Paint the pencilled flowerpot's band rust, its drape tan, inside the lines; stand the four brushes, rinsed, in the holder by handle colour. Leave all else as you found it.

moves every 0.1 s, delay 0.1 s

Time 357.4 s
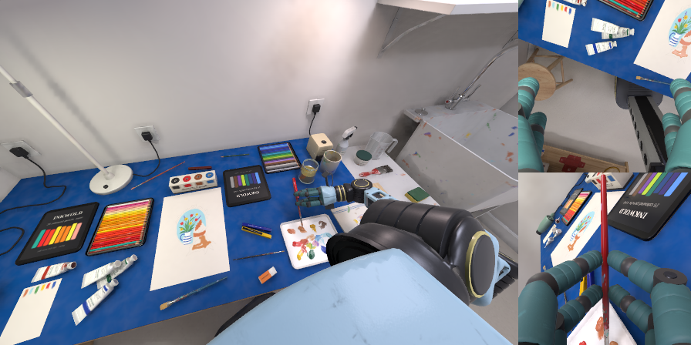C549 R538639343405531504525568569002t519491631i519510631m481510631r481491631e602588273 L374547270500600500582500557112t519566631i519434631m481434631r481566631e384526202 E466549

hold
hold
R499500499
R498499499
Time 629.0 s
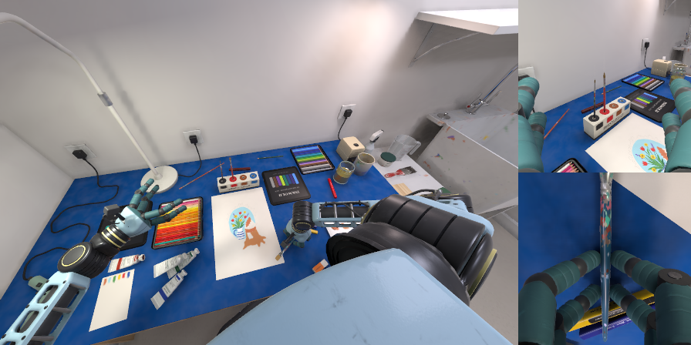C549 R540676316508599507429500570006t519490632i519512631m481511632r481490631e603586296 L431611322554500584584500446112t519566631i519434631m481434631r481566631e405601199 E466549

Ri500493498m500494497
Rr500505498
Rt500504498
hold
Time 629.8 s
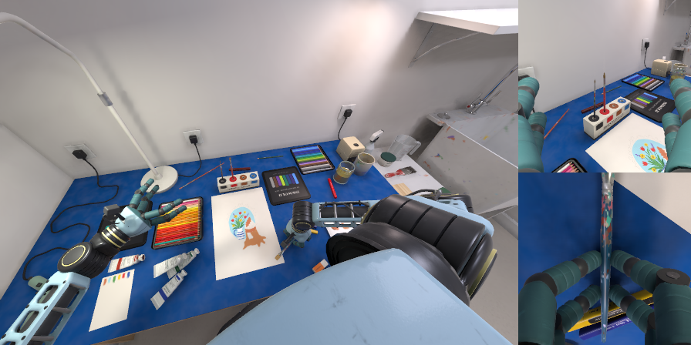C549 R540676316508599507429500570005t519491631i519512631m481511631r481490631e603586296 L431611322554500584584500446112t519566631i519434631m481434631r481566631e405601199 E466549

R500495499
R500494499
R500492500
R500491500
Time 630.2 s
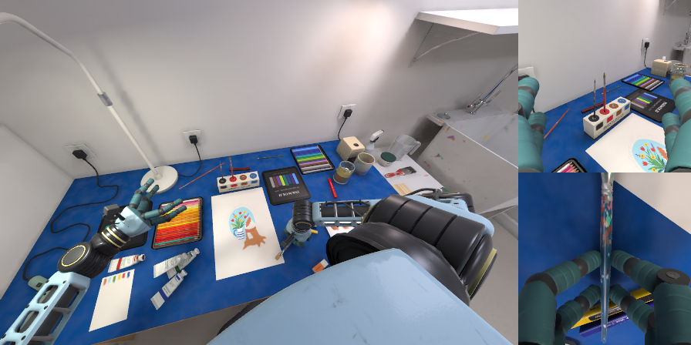C549 R540674316507599507429500570005t519490631i519512631m481511631r481490631e603585297 L431611322554500584584500446112t519566631i519434631m481434631r481566631e405601199 E466549

R499490501
R499490500
R499490500
R500493499
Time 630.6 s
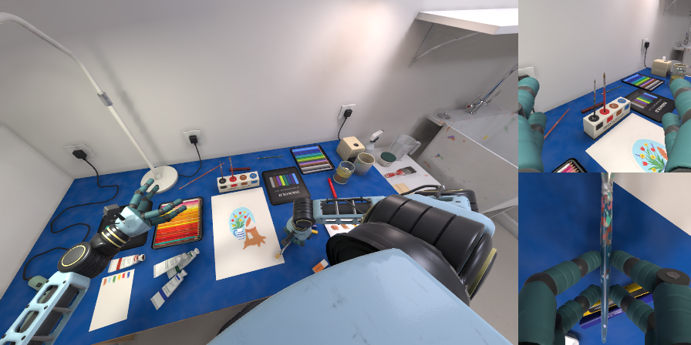C549 R540671316508599507429500570005t519490631i519512631m481511631r481490631e604583298 L431611322554500584584500446112t519566631i519434631m481434631r481566631e405601199 E466549

hold
hold
hold
R502498501501499499500
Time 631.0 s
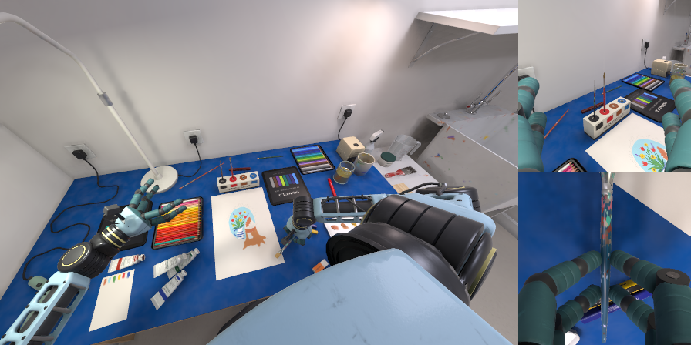C549 R540670316508599507429500570005t519490631i519512631m481511631r481490631e604583298 L431611322554500584584500446112t519566631i519434631m481434631r481566631e405601199 E466549

R504496504501498499500
R507492508502496499500
R509488512502495498500
R513485515503493497500
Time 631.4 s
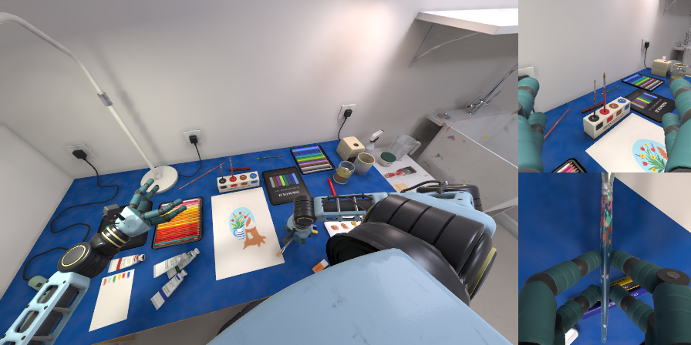C549 R541668318508599509427500568005t519490631i519512631m481511631r481490631e604579300 L431611322554500584584500446112t519566631i519434631m481434631r481566631e405601199 E466549

R515484517503492496500
R517482519504492496500
R517481519504492497500
R517480519505491497500
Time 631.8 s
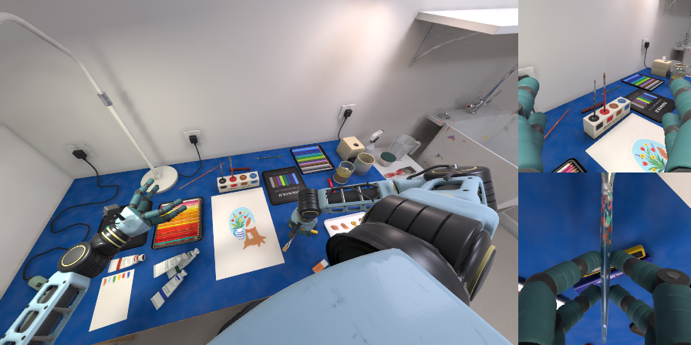C549 R546663325511598513421501562005t519490631i519512631m481511631r481490631e605568306 L431611322554500584584500446112t519566631i519434631m481434631r481566631e405601199 E466549

R516481519505491497500
R515482518505491496500
R515482518505492496500
R517483517505493496500
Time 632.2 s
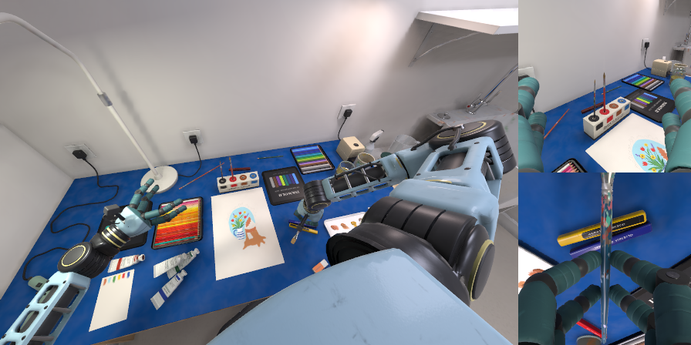C549 R551657331513597520415500553005t519490631i519512631m481511631r481490631e599549316 L431611322554500584584500446112t519566631i519434631m481434631r481566631e405601199 E466549

R517484517505493496500t500504499i500492497
R517485516505493496500
R516486517506493496500
R516485517506493497500
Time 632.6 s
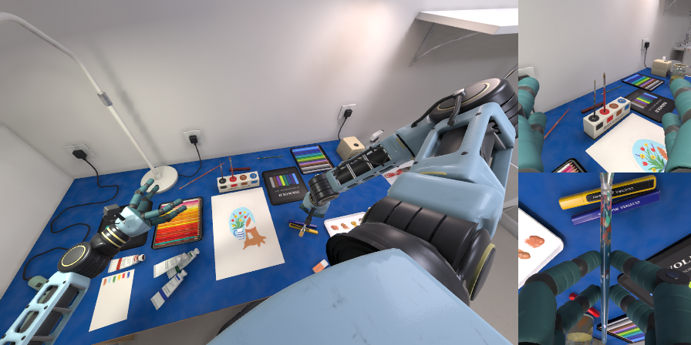C549 R557652338515595527411501546005t519490632i519511631m481511631r481490631e594537318 L431611322554500584584500446112t519566631i519434631m481434631r481566631e405601199 E466549

R515484516507494497500
R515484516507494497500
R514484516507494496500
R514485517507494496500e493482497
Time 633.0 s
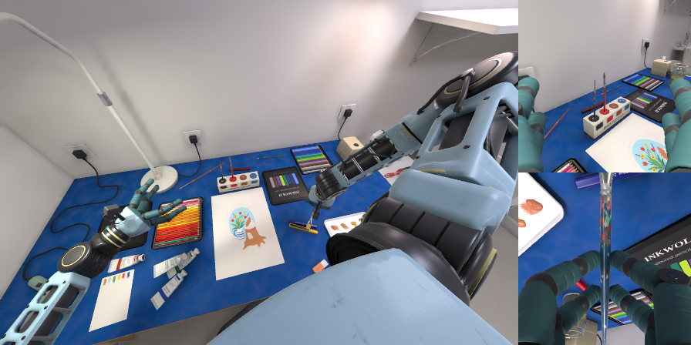C549 R561647344515592536408500539005t519490632i519511631m481511631r481490631e592529317 L431611322554500584584500446112t519566631i519434631m481434631r481566631e405601199 E466549

R515485516508494497500
R515486516508494497500
R515486515508494497500
R514486515508494497500
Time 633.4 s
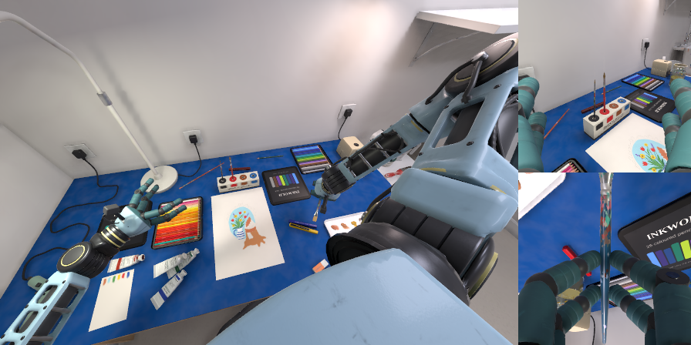C549 R566642350515588545405500532005t519490632i519511631m481511631r481490631e590524315 L431611322554500584584500446112t519566631i519434631m481434631r481566631e405601199 E466549

R514486514509494497500
R513486514509494497500
R513487513509494497500
R512487513509494497500
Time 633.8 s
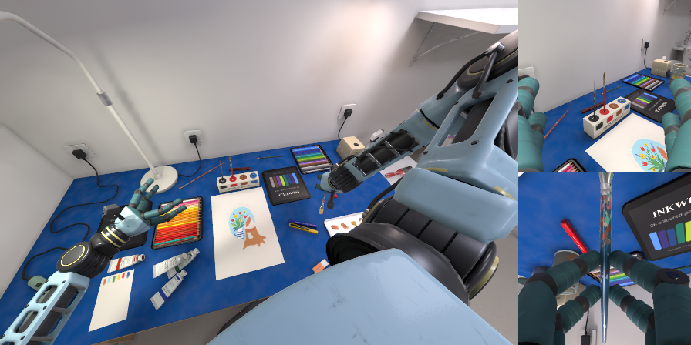C549 R571637356514583554403500525005t519490632i519511631m481511631r481490631e591521313 L431611322554500584584500446112t519566631i519434631m481434631r481566631e405601199 E466549

R512488513509495498500
R513488513509495498500
R514488514509495498500e504498495
R514489513510495498500
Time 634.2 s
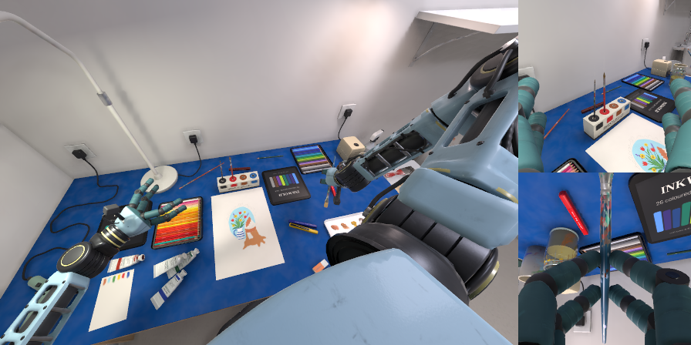C549 R575633361512577563402500519005t519490632i519511631m481511631r481490631e593520310 L431611322554500584584500446112t519566631i519434631m481434631r481566631e405601199 E466549

R513489512510496498500
R513490512510496498500
R513491512510496498500
R514492511509496499500
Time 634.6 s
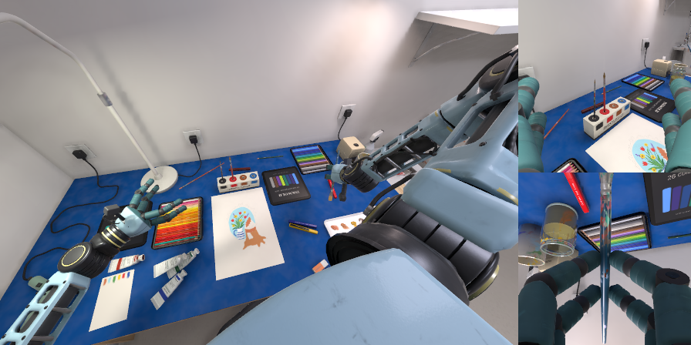C549 R579630366511569572401500514005t519490632i519511631m481511631r481490631e595521309 L431611322554500584584500446112t519566631i519434631m481434631r481566631e405601199 E466549

R514492511509496499500
R515492511510497499500
R514493511510498499500
R515494512510498499500
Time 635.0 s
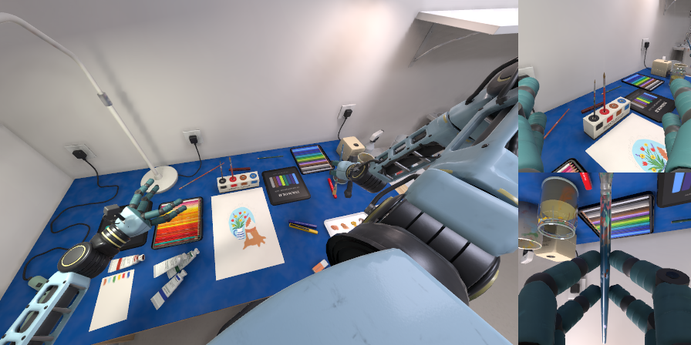C549 R584628371508561579400500510005t519490632i519511631m481511631r481490631e598522307 L431611322554500584584500446112t519566631i519434631m481434631r481566631e405601199 E466549

R515496511510498499500
R516496511510498499500
R515495511510498499500
R515494512510498499500
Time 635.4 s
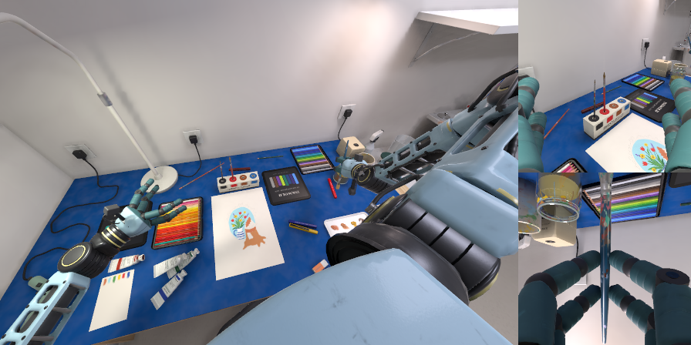C549 R589626375506551586400500507005t519490632i519511631m481511631r481490631e600526307 L431611322554500584584500446112t519566631i519434631m481434631r481566631e405601199 E466549

R514495512510498499500
R514495512510498499500
R514496512510498499500
R514496512510498499500
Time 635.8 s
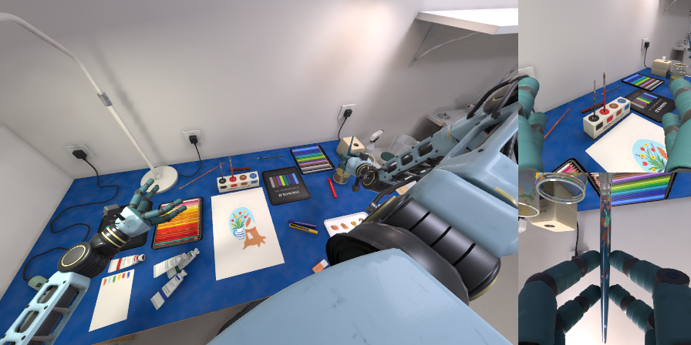C549 R593625380504541591400500505005t519490632i519511631m481511631r481490631e602529307 L431611322554501584584500446112t519566631i519434631m481434631r481566631e405601199 E466549

R513496511510498499500
R513496511510499499500m500496498
R513496511510499500500
R515496512510499500500
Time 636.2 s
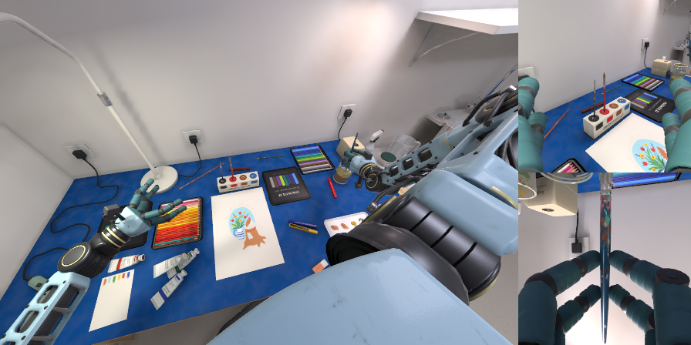C549 R598623382504531595400500505005t519490632i519511631m481511631r481490631e601534305 L430611323555501583583500445112t519566631i519434631m481434631r481566631e401601200 E466549

R516497511511499500500
R516498510511499499500
R516498510511499499500
R516498510510499499500
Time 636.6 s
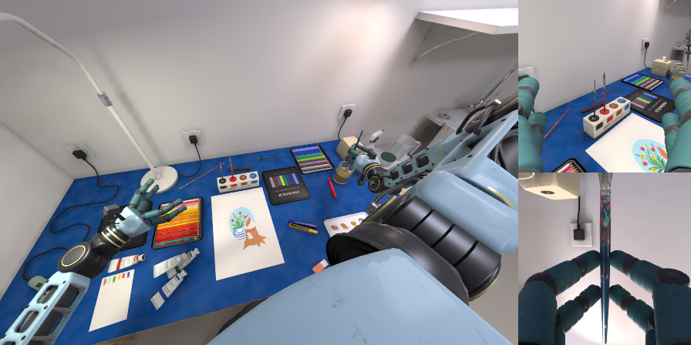C549 R603622389501519598400500501005t519490632i519511631m481511631r481490631e604540308 L431611322554501584584500446112t519566631i519434631m481434631r481566631e405601199 E466549

R515498510510499500500
R514499509510500500500
R513499507509500500500
R509499504506500500500
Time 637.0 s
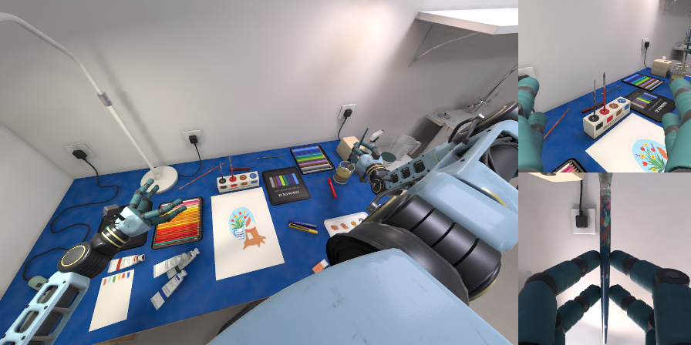C549 R608622390502507600400500502005t519490632i519511631m481511631r481490631e603547306 L430611323555501583583500445112t519566631i519434631m481434631r481566631e401601200 E466549

hold
hold
hold
hold
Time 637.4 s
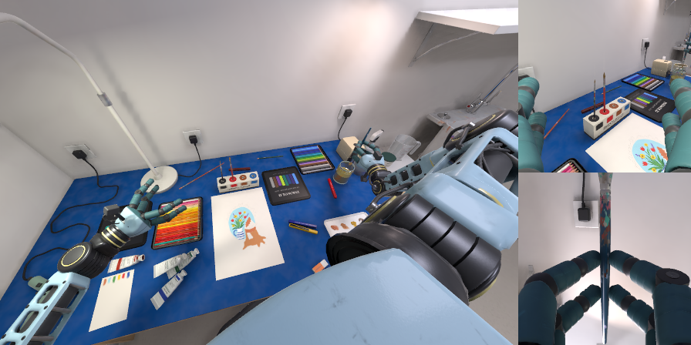C549 R610622391502504600400500502005t519490632i519511631m481511631r481490631e603549306 L430611322555501583583500445112t519566631i519434631m481434631r481566631e401601200 E466549

hold
R502499501502500500500
R504498502504500500500
R504498503504500500500
